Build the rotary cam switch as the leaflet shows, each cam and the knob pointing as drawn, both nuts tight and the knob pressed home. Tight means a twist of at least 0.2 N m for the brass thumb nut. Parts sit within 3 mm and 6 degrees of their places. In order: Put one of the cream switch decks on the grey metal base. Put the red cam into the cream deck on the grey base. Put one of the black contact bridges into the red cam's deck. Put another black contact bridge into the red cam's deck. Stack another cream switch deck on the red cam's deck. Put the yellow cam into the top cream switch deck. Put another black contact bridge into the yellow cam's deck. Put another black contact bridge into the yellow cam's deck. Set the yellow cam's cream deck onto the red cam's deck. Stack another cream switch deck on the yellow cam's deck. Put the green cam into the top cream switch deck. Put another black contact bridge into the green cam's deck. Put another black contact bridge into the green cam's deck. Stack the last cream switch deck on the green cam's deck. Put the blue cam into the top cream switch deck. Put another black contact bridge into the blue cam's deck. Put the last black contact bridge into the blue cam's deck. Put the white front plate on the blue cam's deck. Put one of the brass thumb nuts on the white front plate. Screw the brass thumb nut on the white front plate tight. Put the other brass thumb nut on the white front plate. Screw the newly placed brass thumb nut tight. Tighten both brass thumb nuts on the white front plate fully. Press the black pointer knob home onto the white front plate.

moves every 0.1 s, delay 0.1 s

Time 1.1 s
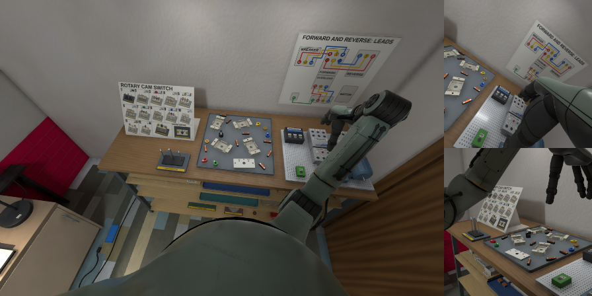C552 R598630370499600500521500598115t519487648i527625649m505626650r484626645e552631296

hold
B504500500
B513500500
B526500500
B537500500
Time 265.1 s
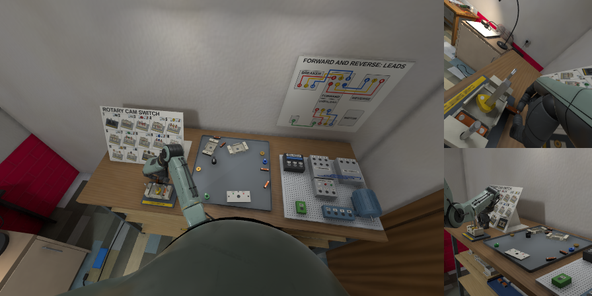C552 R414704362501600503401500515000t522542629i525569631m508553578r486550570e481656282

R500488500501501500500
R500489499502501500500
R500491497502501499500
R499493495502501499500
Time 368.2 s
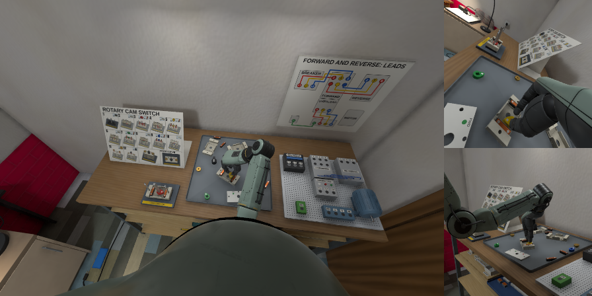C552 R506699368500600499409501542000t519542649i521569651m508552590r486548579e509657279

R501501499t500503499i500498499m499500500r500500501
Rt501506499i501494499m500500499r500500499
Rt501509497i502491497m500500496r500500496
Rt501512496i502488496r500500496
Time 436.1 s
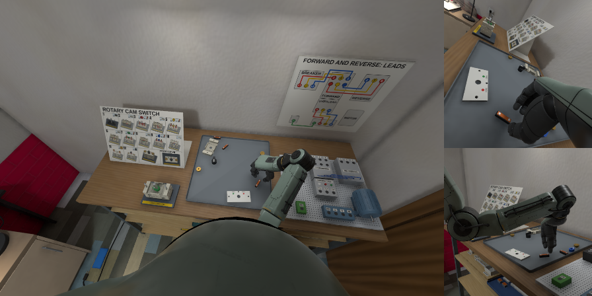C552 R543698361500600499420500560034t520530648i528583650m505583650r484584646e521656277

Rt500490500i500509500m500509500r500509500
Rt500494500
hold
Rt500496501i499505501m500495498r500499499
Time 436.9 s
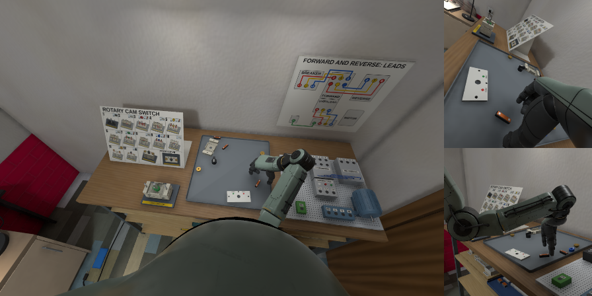C552 R542698360500600499420501560068t519501650i523614651m506562624r483565628e521656277

Rm501498479r502491466
Ri500504499m500499489
Rm500500494r500500493
Rr500501495
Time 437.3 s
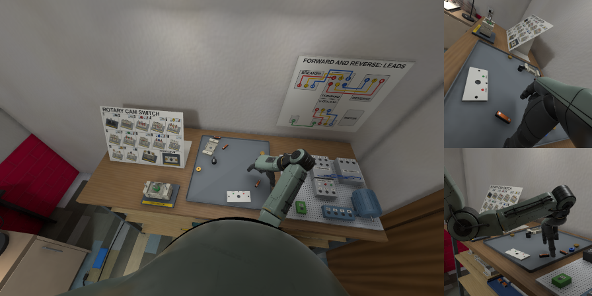C552 R542698360500600499420501560083t519487648i520625648m508553592r487547584e521656277

Rt500505501i499494502
Rt500509501i499490501
Rt500511501i500489501
Rt500511500i500490500
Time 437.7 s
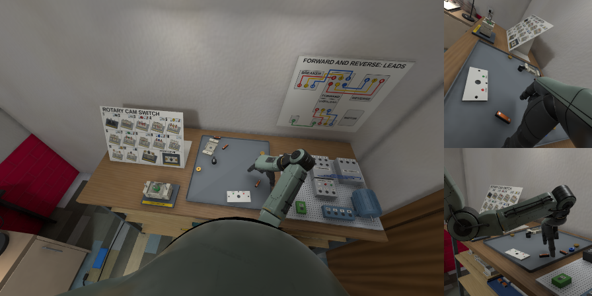C552 R542698361500600499420501560075t519492649i519619650m508553590r487548580e521656277

Rt500511500i500491500
Rt500511500i500490500
Rt500509498i500489495
Rt500510491i500489489
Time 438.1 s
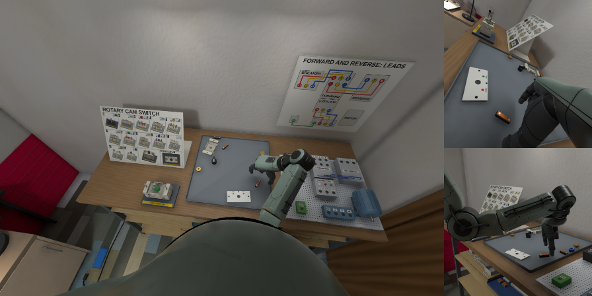C552 R542698361500600499420501560055t519506649i519606650m508553590r487548580e521656277

Rt502511484i502490484
Rt502510482i502491485
Rt502508488i502491491
Rt501508495i502491497
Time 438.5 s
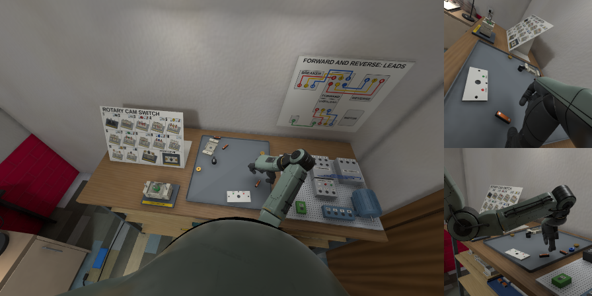C552 R542698361500600499420501560033t521520634i521591634m508553590r487548580e521656277

Rt500509499i501490500
Rt500508499i501489500
Ri500495500
Rt501505500i501496500
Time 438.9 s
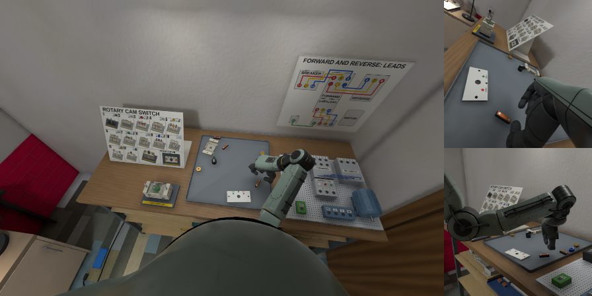C552 R542698361500600499420501560017t522530629i523579631m508553589r487548580e521656277

Rt500504500i500499499
Rt500497500i500496499m500500499
Rt500497500i500499500m500499500
Rt500501500
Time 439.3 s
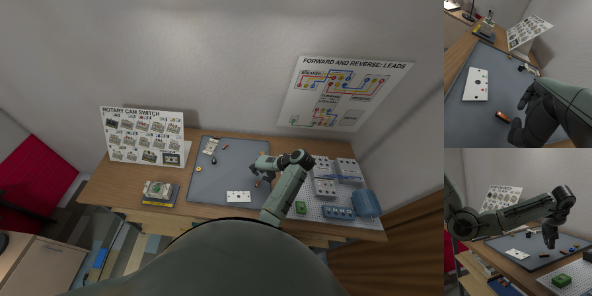C552 R542698361500600499420501560010t522535629i524575630m508553589r487548580e521656277

Rt500504500m500500501
Rt500505500
Rt500502499i500498499m500501500
Rt500500499i500500499
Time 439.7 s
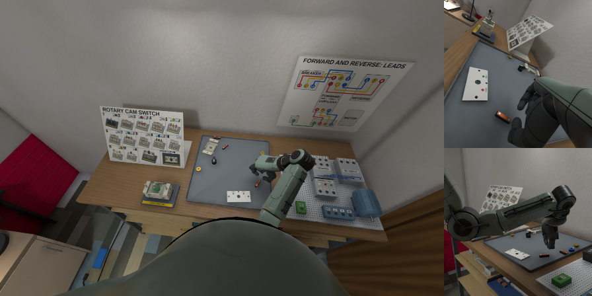C552 R542698361500600499420501560009t522536629i524575631m508552590r487548580e521656277

Ri500499500
Rt500503499i500497499m500500498r500500498
Rt501506498i501494498m500500496r500500496
Rt501506498
R500503500t500499501i500503501m500500502r500500502
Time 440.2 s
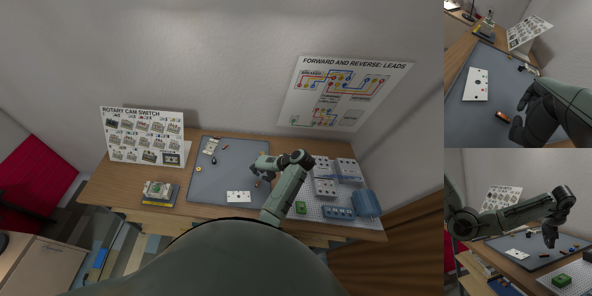C552 R542698361500600499420501560002t523540627i524570629m508553586r487549577e521656277

R500508500500501500500i499505502m500500503
R500512500t499496502
R500514500500502500500m500500501
R500513500m500500501
